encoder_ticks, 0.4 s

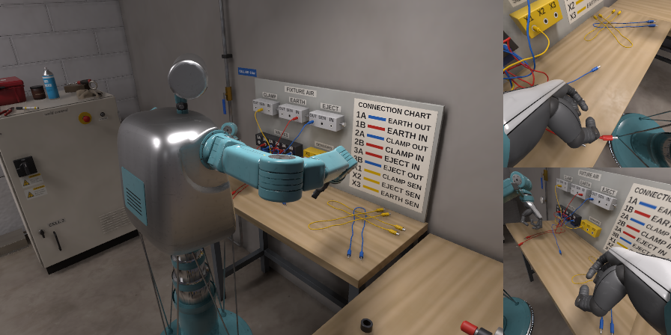R joints 67 112 -71 126 130 -45 -19, 315 -351 230, -18 39 -90, 91 42 0, 8, tips 17 30 106, 18 63 108, 7 44 74. L joints 28 23 -21 118 55 -108 30, 367 127 109, -55 -19 -81, -79 43 43, 8, tips 18 -31 107, 18 -64 108, 6 -43 74. Torso joints 317. Base. Camera -460 -1013 790, 56 72 -41, 77 -64 -6
2805,3317,1238,3486,3524,1531,1832,8,17,30,106,18,63,108,7,44,74,2371,2313,1806,3385,2675,821,2388,8,18,-31,107,18,-64,108,6,-43,74,317,0,0,2048

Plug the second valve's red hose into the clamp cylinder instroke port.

2806,3317,1239,3486,3524,1530,1832,8,17,30,107,18,63,108,7,44,74,2229,2245,1965,3411,2711,843,2058,8,18,-31,107,18,-63,107,6,-43,74,316,0,0,2048
